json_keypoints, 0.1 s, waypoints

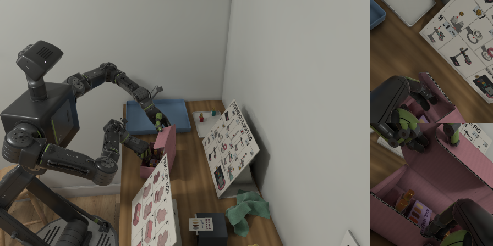R 397 153 52, 19 0 -98, 98 1 19, 0, tips 15 40 122, 22 52 125, 5 52 124, -10 43 56, -22 42 51. L 480 248 158, 45 -82 -36, -47 -55 68, 52, tips 12 -12 124, 25 -79 126, 7 -78 126, -10 -40 66, -21 -40 59. Base. Camera 780 -1108 1142, -13 82 -56, 99 17 3
{"right": {"points": [374.2, 152.9, 169.3, 387.6, 153.0, 49.6, 407.2, 153.1, 53.5], "thumb": [15.2, 40.0, 122.4], "index": [22.5, 51.8, 125.1], "middle": [5.3, 52.3, 124.4], "ring": [-10.1, 43.3, 55.5], "little": [-21.9, 41.7, 50.7]}, "left": {"points": [426.3, 346.3, 201.1, 462.9, 228.0, 182.9, 496.9, 267.7, 133.9], "thumb": [12.1, -11.9, 124.4], "index": [25.1, -79.1, 125.5], "middle": [6.6, -78.1, 125.7], "ring": [-9.9, -40.3, 65.7], "little": [-20.9, -39.6, 59.2]}, "base": [0.0, 0.0, 0.000]}

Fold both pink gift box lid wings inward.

{"right": {"points": [375.2, 151.9, 164.7, 388.1, 151.6, 44.9, 407.7, 151.9, 48.7], "thumb": [16.5, 60.6, 113.2], "index": [19.5, 36.8, 118.1], "middle": [5.3, 42.5, 119.5], "ring": [-10.2, 43.6, 55.3], "little": [-21.3, 40.8, 51.4]}, "left": {"points": [430.1, 342.7, 189.9, 474.2, 228.0, 167.2, 499.4, 268.7, 116.9], "thumb": [8.0, -16.5, 124.1], "index": [25.5, -84.6, 125.6], "ring": [-9.9, -40.3, 65.4], "little": [-20.7, -39.6, 59.2]}, "base": [0.0, -0.5, 0.000]}
